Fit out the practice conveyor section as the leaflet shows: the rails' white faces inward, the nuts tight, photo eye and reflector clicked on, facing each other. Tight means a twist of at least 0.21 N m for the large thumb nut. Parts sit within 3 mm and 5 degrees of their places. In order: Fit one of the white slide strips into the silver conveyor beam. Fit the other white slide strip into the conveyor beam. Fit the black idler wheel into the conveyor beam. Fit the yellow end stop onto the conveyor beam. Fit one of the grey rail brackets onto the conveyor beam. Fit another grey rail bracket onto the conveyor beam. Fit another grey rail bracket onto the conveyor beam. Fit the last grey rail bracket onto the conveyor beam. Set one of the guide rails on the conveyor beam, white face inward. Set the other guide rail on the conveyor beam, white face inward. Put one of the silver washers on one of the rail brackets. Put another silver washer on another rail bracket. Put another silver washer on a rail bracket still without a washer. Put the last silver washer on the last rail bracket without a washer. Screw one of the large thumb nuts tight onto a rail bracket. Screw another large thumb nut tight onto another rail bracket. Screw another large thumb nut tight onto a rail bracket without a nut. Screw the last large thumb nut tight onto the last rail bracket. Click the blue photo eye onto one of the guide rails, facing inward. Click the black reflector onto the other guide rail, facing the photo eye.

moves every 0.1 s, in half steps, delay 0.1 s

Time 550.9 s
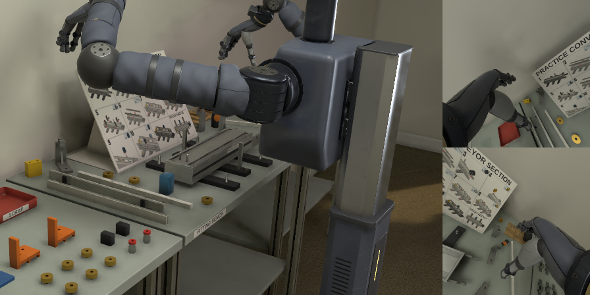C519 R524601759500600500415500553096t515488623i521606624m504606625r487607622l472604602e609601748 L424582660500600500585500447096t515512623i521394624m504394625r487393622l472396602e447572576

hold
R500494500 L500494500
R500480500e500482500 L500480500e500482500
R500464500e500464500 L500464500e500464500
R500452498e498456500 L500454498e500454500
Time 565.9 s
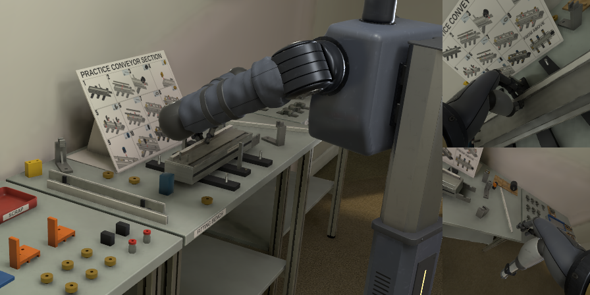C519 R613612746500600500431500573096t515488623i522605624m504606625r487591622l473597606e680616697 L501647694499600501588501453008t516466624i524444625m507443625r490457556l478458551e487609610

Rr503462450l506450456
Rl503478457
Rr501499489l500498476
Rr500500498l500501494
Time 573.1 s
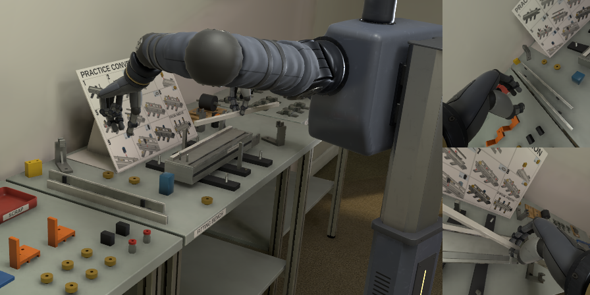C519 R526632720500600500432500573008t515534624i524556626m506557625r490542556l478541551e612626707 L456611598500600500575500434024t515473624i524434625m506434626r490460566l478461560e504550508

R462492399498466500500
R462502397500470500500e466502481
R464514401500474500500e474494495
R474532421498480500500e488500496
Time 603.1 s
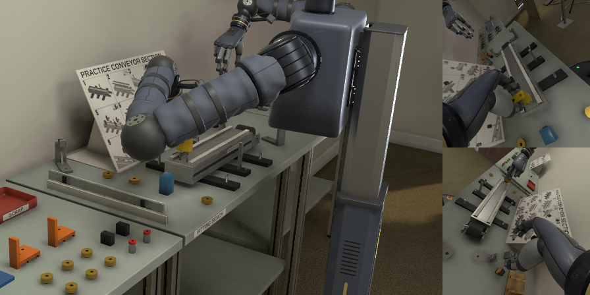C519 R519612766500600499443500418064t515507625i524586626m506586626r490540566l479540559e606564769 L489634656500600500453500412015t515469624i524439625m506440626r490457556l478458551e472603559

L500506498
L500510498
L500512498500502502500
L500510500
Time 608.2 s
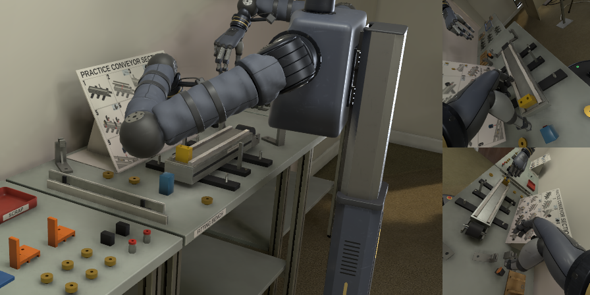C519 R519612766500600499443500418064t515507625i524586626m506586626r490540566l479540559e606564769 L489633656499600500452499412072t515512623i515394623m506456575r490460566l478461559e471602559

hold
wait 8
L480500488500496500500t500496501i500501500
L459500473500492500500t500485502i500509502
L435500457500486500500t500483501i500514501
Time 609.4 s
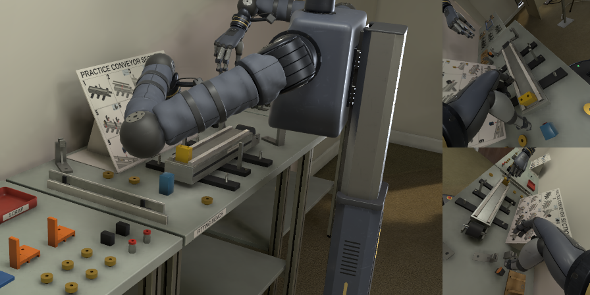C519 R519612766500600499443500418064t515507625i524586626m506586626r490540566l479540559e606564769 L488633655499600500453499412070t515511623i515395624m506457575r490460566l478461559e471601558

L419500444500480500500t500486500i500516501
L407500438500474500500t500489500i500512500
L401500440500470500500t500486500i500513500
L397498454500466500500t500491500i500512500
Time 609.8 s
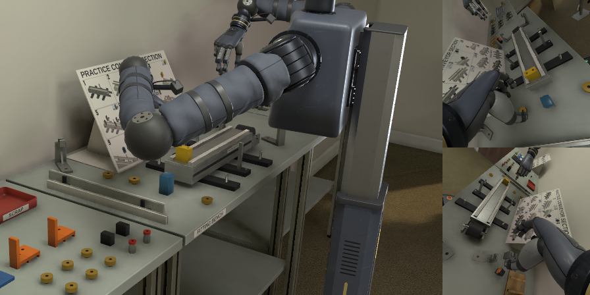C519 R519612766500600499443500418064t515507625i524586626m506586626r490540566l479540559e606564769 L468633642499600500469500405041t515491624i515414625m506457575r490460566l478461559e475598546

L393498472500464500500i500511500
L390500498500464500500t500498500i500505500
L390500522500462500500t500498500i500503500
L397500546500462500500t501497500
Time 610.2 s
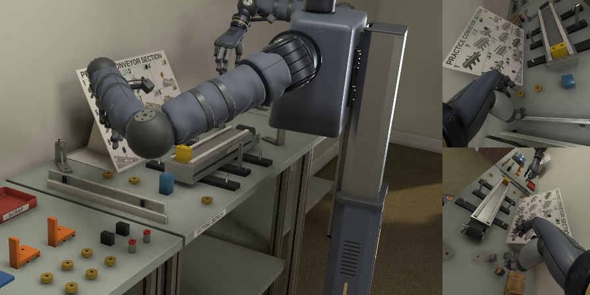C519 R519611766500600499443500418064t515507625i524586626m506586626r490540566l479540559e606564769 L445633638500600500496500400027t515484624i515425625m506457574r490460566l478461559e476596543

L405498564500462502500t501500500i500501500e462496573
L412498576500464502500t500495499i500506499m500500499r500500499l501500499
L416498580500466502500t500498500i500501500m501500500r499500500l501500500
L418504584500468502500t500495499i500505499r500500499
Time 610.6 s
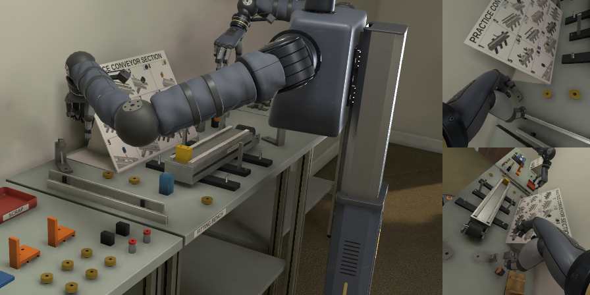C519 R519612766500600499443500418064t515507625i524586626m506586626r490540566l479540559e606564769 L424633651501600500523500403023t515480624i515428625m506457574r490460566l479461559e469595558

L420508584500470502500t500500501i500498501m500500501r500500501
L430514576500476502500i500498500
L443520565500484504500
L463528545500490504500
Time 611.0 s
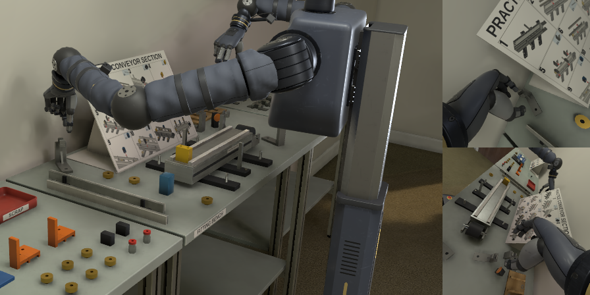C519 R519612766500600499443500418064t515507625i524586626m506586626r490540566l479540559e606564769 L408635668502600500542499409022t515479625i515427625m506457575r490460566l479461559e464594580

L481530526
L494520510500498502500
hold
hold
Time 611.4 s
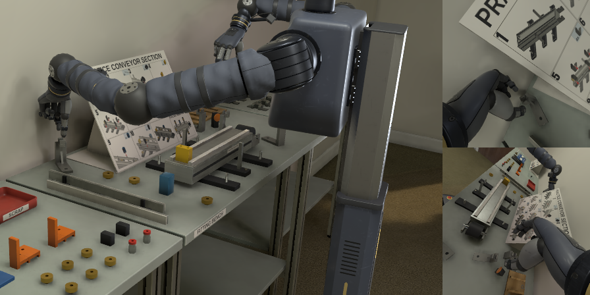C519 R519612766500600499443500418064t515507625i524586626m506586626r490540566l479540559e606564769 L404640672501600500545500411023t515480625i515427625m506457575r490460567l479461559e464595590

hold
L500514502
L500526504
L500528502
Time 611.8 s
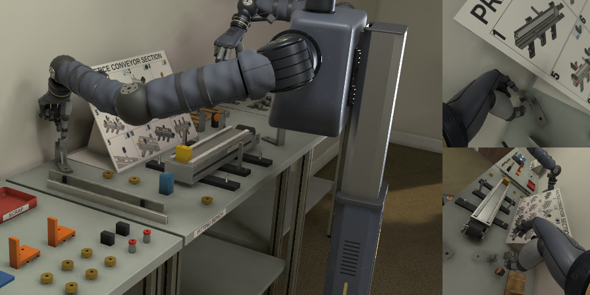C519 R519612766500600499443500418064t515507625i524586626m506586626r490540566l479540559e606564769 L404642673500600500545500411023t515480625i515427625m506457575r490460567l479461559e464595590

L500524500500500502500
L500516500
L500506502t500494499i500503500
L500504500i500504500
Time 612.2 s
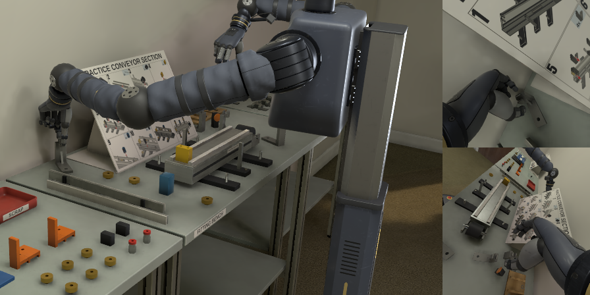C519 R519612766500600499443500418064t515507625i524586626m506586626r490540566l479540559e606564769 L403646673499600500545500411023t515479625i515427625m506457575r490460567l479461559e465597591

L500506500t500494500
Li500504500
Lt500497500
Lt500496500i500504500
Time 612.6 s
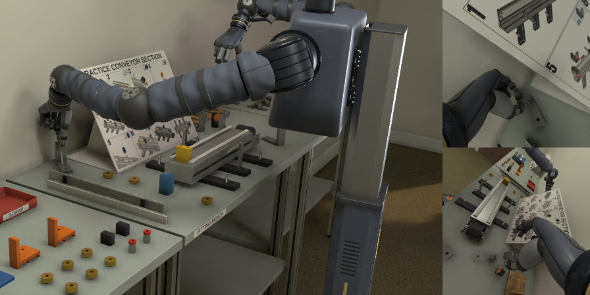C519 R519612766500600499443500418064t515507625i524586626m506586626r490540566l479540559e606564769 L403647673499600500545500411014t515473625i516431625m506457575r490460567l479461559e465598591

Lt500495500i500504500
hold
Lt500496500i500504500
Lt500499500i499500500
Lt500494498i500505499m500500499r500500499l500500499
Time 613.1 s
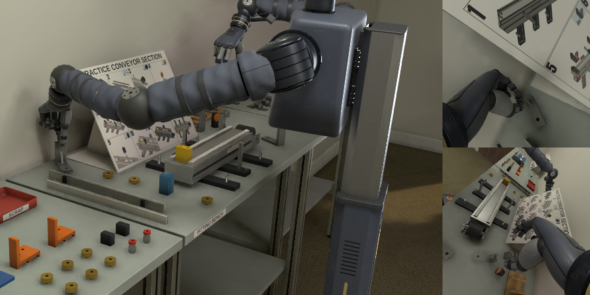C519 R519612766500600499443500418064t515507625i524586626m506586626r490540566l479540559e606564769 L403647673499600500545500411009t515469625i516434625m506457575r490460567l479461559e465598591

Lt501488496i501510497m500500497r500500497l500500497
Lt501485495i502514496
L500498500t501487496m500500497r500500497
L500486498t501487496i502514496m500500497r500500497l501499498
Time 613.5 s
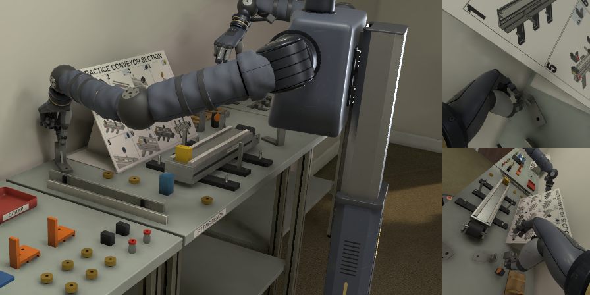C519 R519612766500600499443500418064t515507625i524586626m506586626r490540566l479540559e606564769 L403647673499600500545500411006t515467624i515435625m506457572r490460564l479461557e465598591

L502470496m500500497r500500497l501499498
L506448486m500500497r500500497l501499498e489476474
L517430476m500500497r500500497l500500498
L537424463
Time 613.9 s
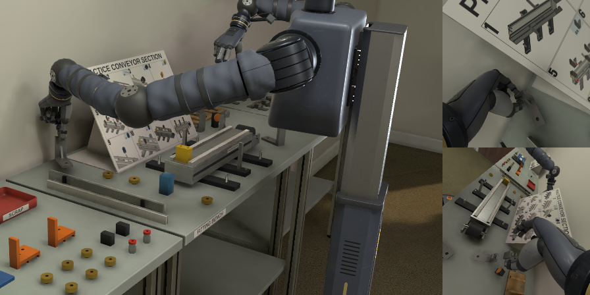C519 R519612766500600499443500418064t515507625i524586626m506586626r490540566l479540559e606564769 L404641672499600500545500411006t515467624i515436625m506457569r490460561l479460555e464595588

L561428457m500500497r500499497l500500498
L583446454
L597466456m500500497l500499498
L603480462
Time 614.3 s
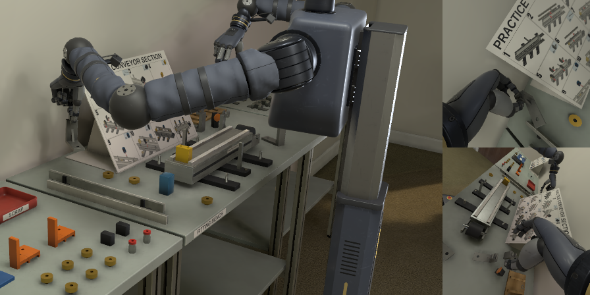C519 R519612766500600499443500418064t515507625i524586626m506586626r490540566l479540559e606564769 L416627663499600500545501411006t515467624i515436625m506457565r490459558l479460552e464592572

L603484472m500499498r499499499e515500442
L586482496e505492474
L564480519
L539482533t500487496m500499500r500498499l500499500
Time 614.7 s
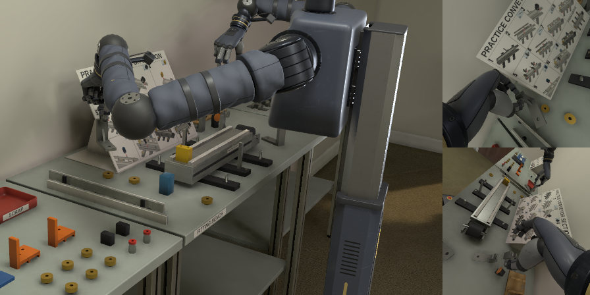C519 R519612766500600499443500418064t515507625i524586626m506586626r490540566l479540559e606564769 L437623658498600500546501411007t515467624i515436625m506456563r490459557l478459551e467593560

L519486532
L506492520
L502498504500500498500
L500498498
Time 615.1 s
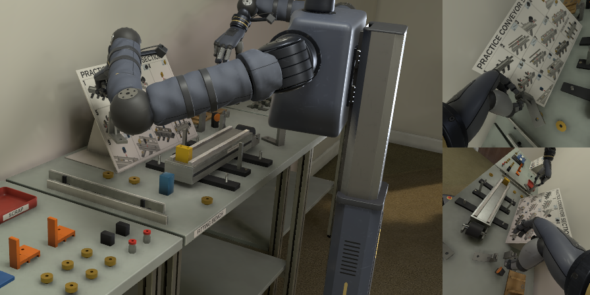C519 R519612766500600499443499418064t515507625i524586626m506586626r490540566l479540559e606564769 L442620664499600500545500411007t515467624i515436625m506455563r490457556l478458551e465592565

L500498498
B499500499
B492500491
B478500474
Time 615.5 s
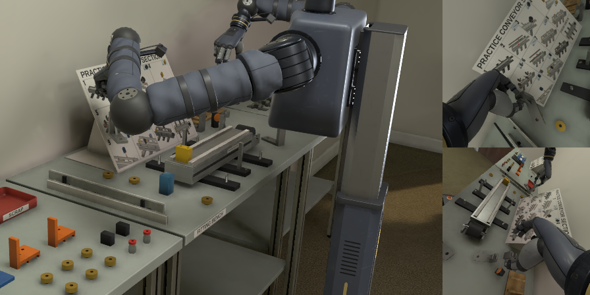C519 R519611766500600499443500418064t515507625i524586626m506586626r490540566l479540559e606564769 L442620664500600500545500411007t514467624i515436625m506455563r490457556l478458551e465592565

L508496500 B463501456
R518496498 B452503443
L518490498 B447503436
R512496496 B446503438
